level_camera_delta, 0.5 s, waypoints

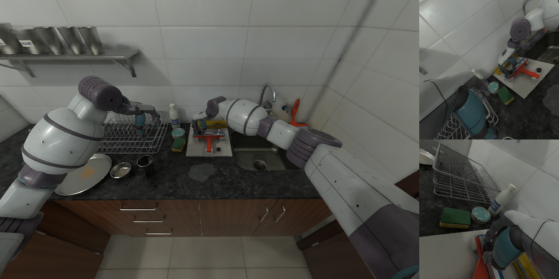R -61 572 707, 0 100 -1, -75 0 66, 18, tips 21 39 153, 34 79 155, 8 76 154. L -273 400 508, 0 100 0, -26 0 -97, 86, tips 21 -5 153, 30 -111 155, 6 -112 154. Base. Head 0 42. Camera 645, 0 67 74, 100 0 0

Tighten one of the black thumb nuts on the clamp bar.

R498500499500586499484t502512497i499492498m500495499 L499499500500500499501t500500500i500500500m500500500 B499500500
